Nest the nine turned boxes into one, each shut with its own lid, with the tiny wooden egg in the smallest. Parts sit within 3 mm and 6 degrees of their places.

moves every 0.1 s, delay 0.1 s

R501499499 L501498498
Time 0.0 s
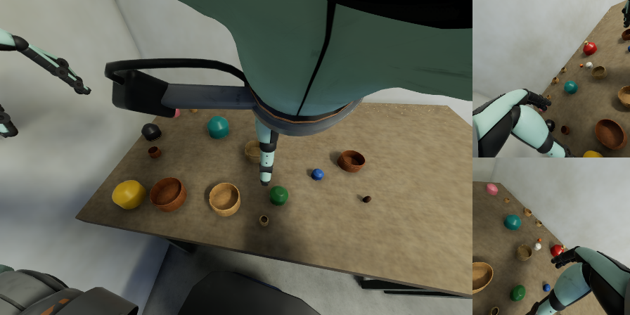C550 R509541287500600501530499596081t513490603i518589604m503589605e578490258 L436525298500600499468499405081t513510603i518411604m503410605e373529262 E518538

B497497500
B488489499
B476480497
R504496491 B467472496
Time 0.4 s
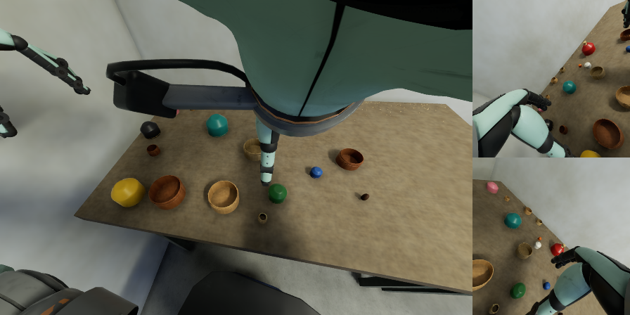C551 R510541286500600500530500596081t513490603i518589604m503589605e579490257 L436526297500600498469498405081t513510603i518411604m503410605e374528261 E518538

B461466496
L502497495 B459464496
B461466496
B467471496
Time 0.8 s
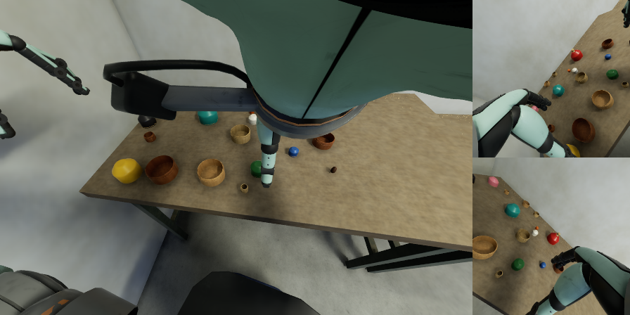C550 R510541287500600502530499596081t513490603i518589604m503589605e577491261 L436525297499600499469499405081t513510603i518411604m503410605e372529266 E518538

B477479497
B488489499
hold
R497500504
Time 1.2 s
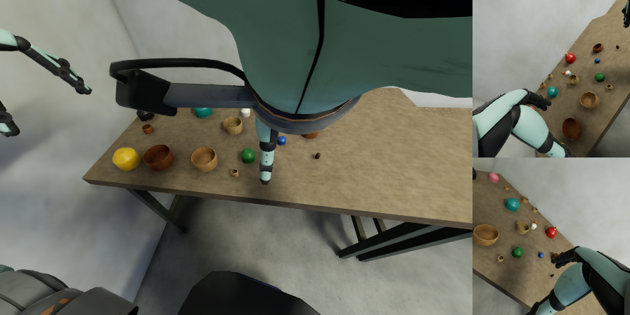C550 R509541288500600501530499595081t513490603i518589604m503589605e577491260 L436525298499600499469499405081t513510603i518411604m503410605e372529264 E518538

hold
hold
hold
hold
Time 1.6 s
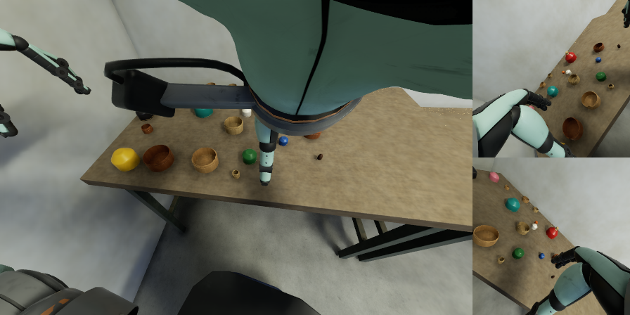C551 R510541287500600501530499595081t513490603i518589604m503589605e578490257 L436525297500600499469499405081t513510603i518411604m503410605e373529262 E518538

hold
hold
hold
hold
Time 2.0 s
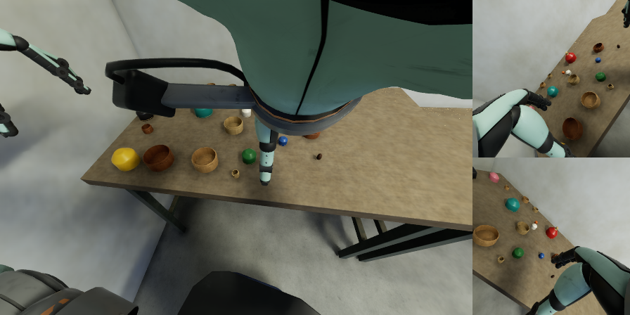C550 R509541287500600501530499595081t513490603i518589604m503589605e578491258 L436525298500600499469499405081t513510603i518411604m503410605e373529262 E518538

L502499499
L503500501500499499500
L503502504499499499500
L503503506499499499500e501503506
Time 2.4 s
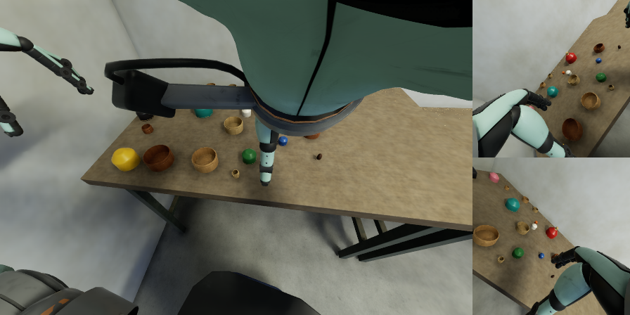C550 R509541287500600501530499595081t513490603i518589604m503589605e578490258 L436526299501600498469499405081t513510603i518411604m503410605e373529262 E518538

L504504508499498498500e502504508
L505505509498498498500e501504507
L505506510498498498500e503503508
R501498498 L506507512498497498500e503503509
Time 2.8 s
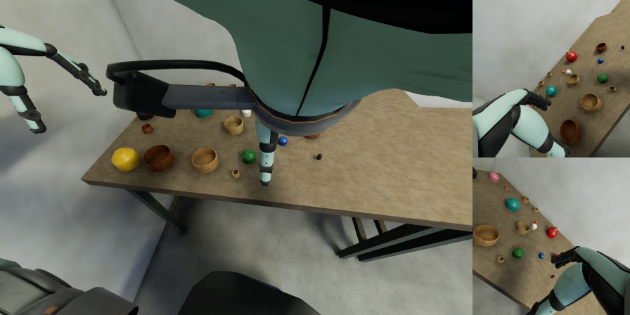C550 R509541287500600501530499595081t513490603i518589604m503589605e578491258 L438529303503600495472496404081t513510603i518411604m503410605e374530265 E518538

L507508514499497498500e503504510
L508508514499497498500e504502510
L509509515498497499500e504501510
L509510516499497499500e505501511
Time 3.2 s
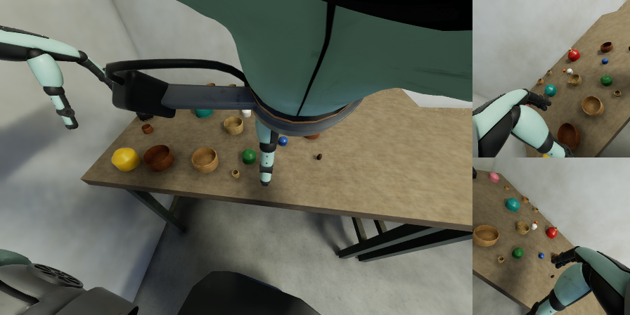C550 R510541287500600501530499595081t513490603i518589604m503589605e578490258 L441533310506600492476494403081t513510603i518411604m503410605e375531269 E518538

L510510517499496499500e505502513
L510510517499496499500e505500512
L510510517500497499500e506499511
L510510517500497500500e506498511
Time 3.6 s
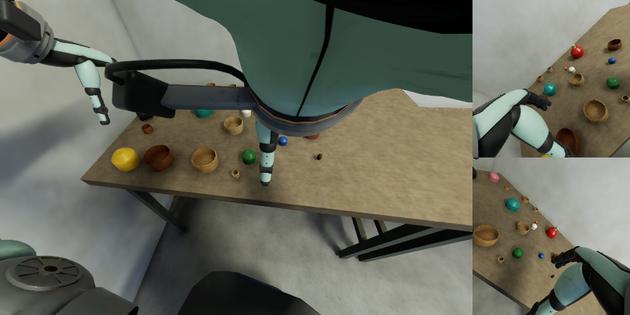C550 R510541287500600501530499595081t513490603i518589604m503589605e578491257 L445539318508599490481492402081t513510603i518411604m503410605e378531274 E518538

L510510517500496500500e506498511
L509510517500496500500e506497510
L508509517501496501500e506496510
L507508516502496501500e506494508
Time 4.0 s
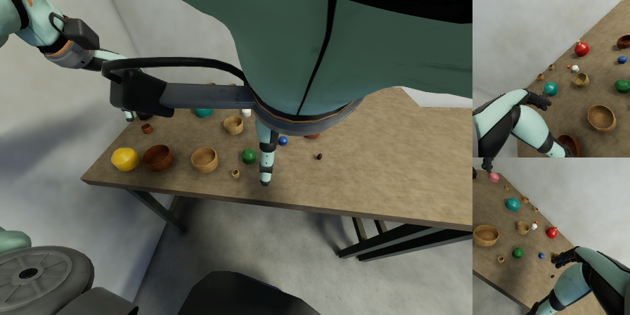C550 R509541287500600501530499595081t513490603i518589604m503589605e578490257 L449544326507599489487490401081t513510603i518411604m503410605e380528278 E518538

L506508514502496501500e506494507
L504508513502496501500e505494505
L503507513502496502500e505493505
L501507512502496502500e505493504
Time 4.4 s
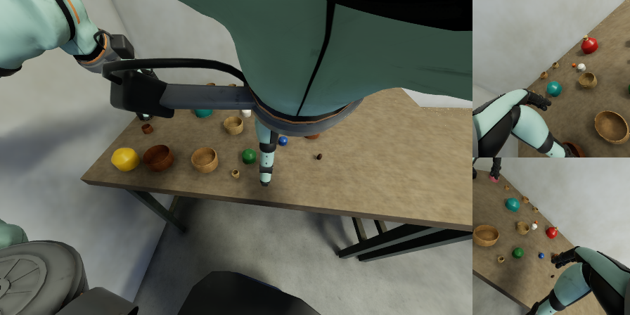C550 R509541287500600501530499595081t513490603i518589604m503589605e578490257 L451548334506599492494492401081t513510603i518411604m503410605e383525281 E518538

L500506511502496502500e503493502
L498506509502496502500e503493501
L498505508502497502500e502493500
L497504507502497501500e502495500
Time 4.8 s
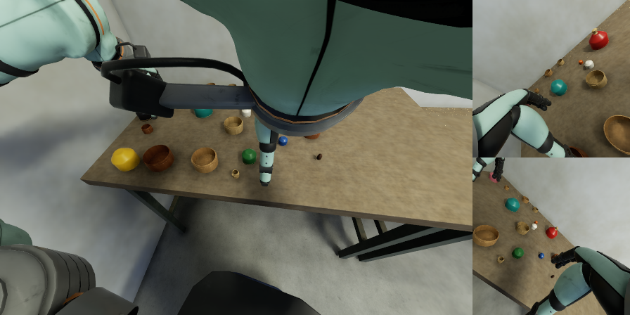C550 R509541287500600501530499595081t513490603i518589604m503589605e578490257 L450552339503600494500494400081t513510603i518411604m503410605e384522282 E518538

L497504506502497501500e502497501
L497504505502498502500e502495500
L497503504502498502500e502495500
L497501503e501496499
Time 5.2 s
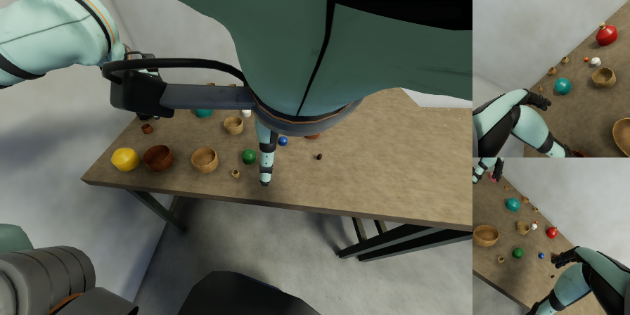C550 R509541287500600501530499595081t513490603i518589604m503589605e578490257 L449554342501600497504497400081t513510603i518411604m503410605e385520281 E518538

L497501502501499501500e501498500
L498500501501499501500e501498500
L499500500501499500500
L500499500
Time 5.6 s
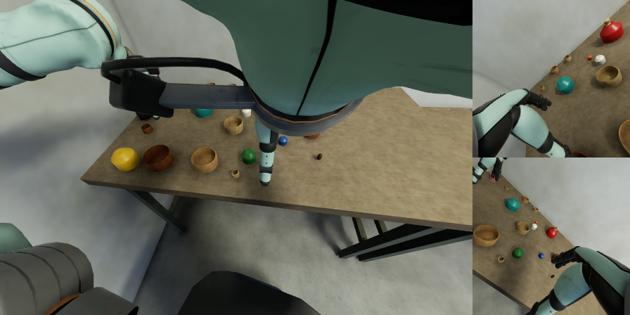C550 R509541287500600501530499595081t513490603i518589604m503589605e578490257 L447555344500600499505499400081t513510603i518411604m503410605e385518281 E518538

L500499499
hold
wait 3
L501497498
L502496497
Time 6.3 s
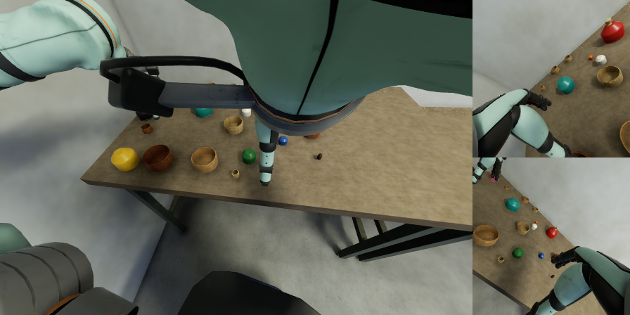C550 R509541287500600501530499595081t513490603i518589604m503589605e578490257 L447555344500600499506499400081t513510603i518411604m503410605e385518280 E518538

hold
hold
hold
E493493
E481480
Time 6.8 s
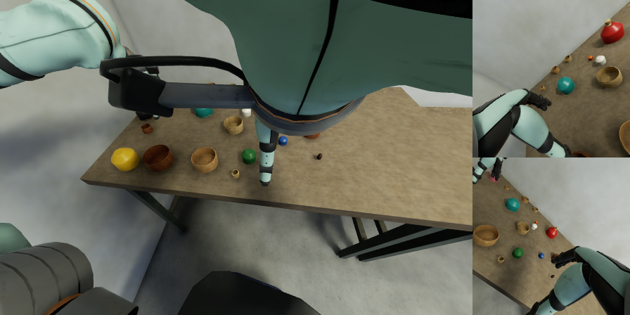C550 R509541287500600501530499596081t513490603i518589604m503589605e578490257 L447555344500600499506499400081t513510603i518411604m503410605e385518280 E518538

E474472
E479478
hold
hold
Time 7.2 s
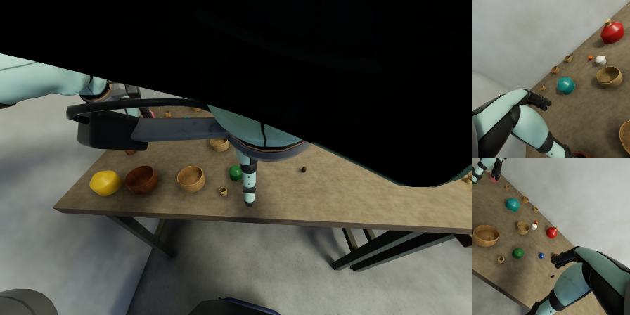C545 R504543286500600501521499598081t513490603i518589604m503589605e575492263 L437556337500600499515499401081t513510603i518411604m503410605e381520268 E513533

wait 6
Li501500500m501500500
Li502500500
Lm502500500
hold
hold
hold
hold
R507500504500501500500 L509502499500501500500t500498501i500505501m500503500
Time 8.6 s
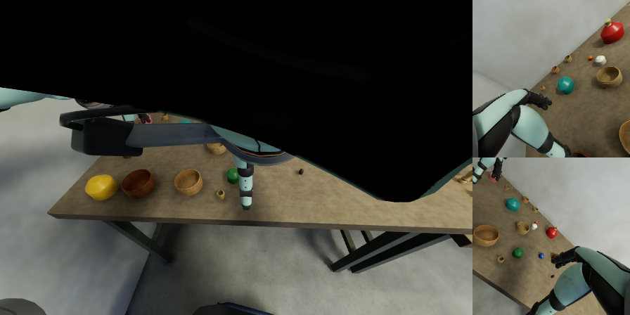C545 R503543286500600501520499598081t513490603i518589604m503589605e574492263 L436557336500600499516499401081t513510603i520411604m506410605e380520267 E512532

R515501510 L519507499500503500500t500492501i500511501m500508500
R525502517500502500500 L531511499500506501500t500488501i500514501m500512500
R534503523500504500500 L542514498500508501500t500488501i500512500m500512500
R541505527501505500500 L548514498500510500500i500511500m500512500
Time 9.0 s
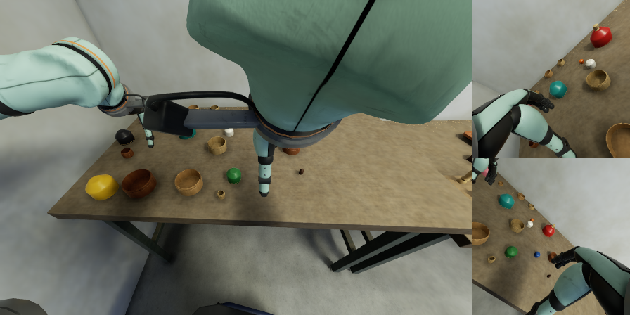C545 R511544292500600501523499597081t513490603i518589604m503589605e581494263 L446561336499600499509499400068t513503604i520424606m505420605e384519272 E512532

R545506527501505500500 L550513499500510499500t500495499i500511500m500512500
R546506524501505500500 L551512499500510499500t500497498i500504500m500511500
R547505521500505500500 L551510499501511500500t500493499i500504500m500505500e532496530
R550505518500505499500 L552509499501511499500t500490500m500503500e535498529
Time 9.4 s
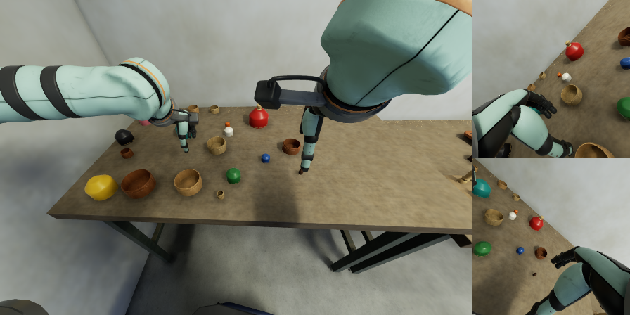C545 R531547304499600501530499595081t513490603i518589604m503589605e595500259 L468568336499600498494498400048t513494605i520434606m505434605e394517286 E512532

R551505515501506499500 L553509499500511499500t500493500i500506499m500504499e538500528
R551506512501506500500 L554510499500511499500t500499500i500501500m500502500
R552506509501506500500 L554510499501511499500t500499500i500501500m500501500
R553506503500506499500 L554510499501511499500t500498500i500498500m500499500
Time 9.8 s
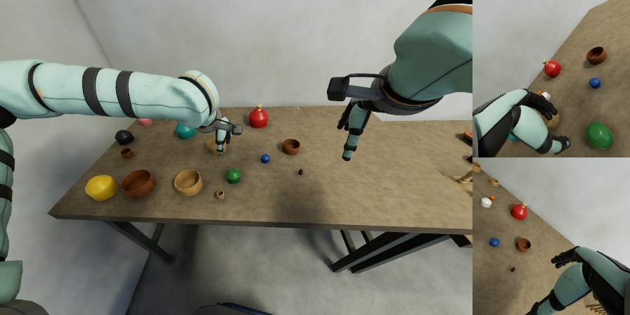C545 R554551311499600501538499592081t513490603i518589604m503589605e609506251 L492573337499600498477498403038t513487605i520437605m505437605e411517298 E512532

R553506498500506499500 L553509499500511499500t500498500
R552506493501506500500 L553508498500511499500
R551507489500506500500 L552508498501511499500
R550506486500505499500 L551509499501511499500
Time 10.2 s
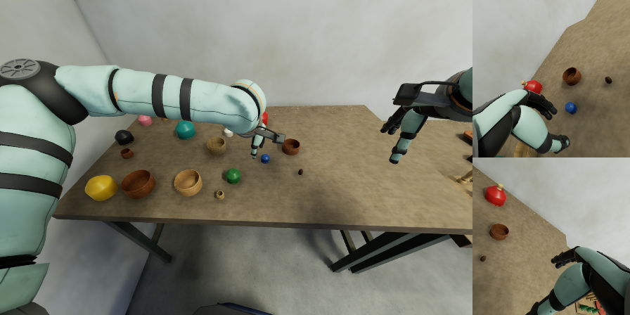C545 R578554310499600501547499588081t513490603i518589604m503589605e620513237 L516578336499600498461498408037t513486605i520436605m505436605e430521306 E512532

R548506483500505499500 L550512499501511499500
R543505482500505499500 L549515500501511499500
R537503483500505499500 L547517500501510499500
R528501486 L540523500501509499500
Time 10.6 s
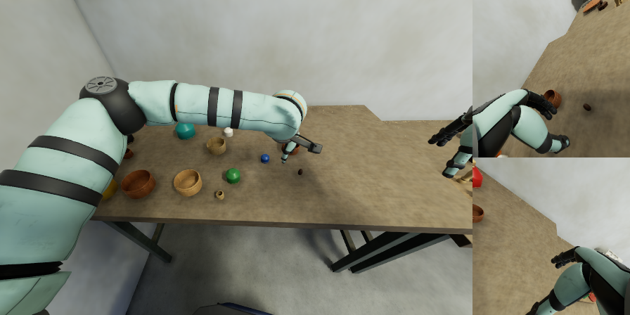C545 R598557303500600502553499585081t513490603i518589604m503589605e626519221 L538585336498600498446497416037t513486605i520436605m505436605e449528310 E512532

R517500490500502500500 L531526499501507499500
R507499494 L517523499501504499500
L506517500
L500509500e503506500
